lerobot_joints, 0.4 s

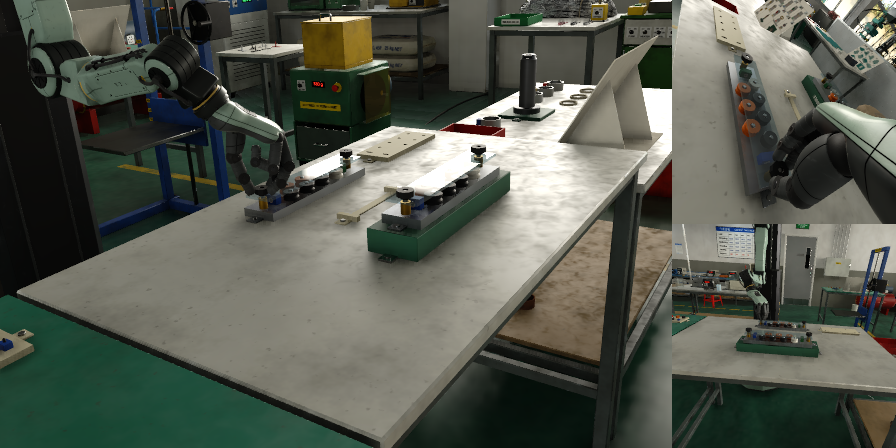R joints -3 4 97 29 -77 -52, 543 130 62, 0 0 -100, 59 81 0, 19, tips 19 36 148, 31 74 150, 8 74 149, -13 52 68. Torso joints 755. Base. Camera 1419 -637 435, -63 69 -37, 75 65 -6
{"j1.pos": -2.7, "j2.pos": 3.8, "j3.pos": 96.7, "j4.pos": 28.7, "j5.pos": -77.1, "j6.pos": -51.5, "grip.pos": 16, "thumb_x.pos": 18.8, "thumb_y.pos": 36.0, "thumb_z.pos": 148.4, "index_x.pos": 30.6, "index_y.pos": 73.9, "index_z.pos": 149.9, "middle_x.pos": 8.2, "middle_y.pos": 73.9, "middle_z.pos": 149.5, "ring_x.pos": -13.5, "ring_y.pos": 52.1, "ring_z.pos": 67.8, "t1.pos": 754.9, "forward.pos": 0.0, "left.pos": 0.0, "turn_left.pos": 0.0}

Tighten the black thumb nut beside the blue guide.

{"j1.pos": -9.2, "j2.pos": -1.9, "j3.pos": 103.0, "j4.pos": 11.0, "j5.pos": -65.6, "j6.pos": -18.3, "grip.pos": 3, "thumb_x.pos": 21.0, "thumb_y.pos": 50.9, "thumb_z.pos": 144.2, "index_x.pos": 29.8, "index_y.pos": 66.1, "index_z.pos": 148.1, "middle_x.pos": 7.8, "middle_y.pos": 68.2, "middle_z.pos": 147.4, "ring_x.pos": -13.4, "ring_y.pos": 52.2, "ring_z.pos": 67.8, "t1.pos": 755.0, "forward.pos": -0.1, "left.pos": 0.0, "turn_left.pos": 0.0}
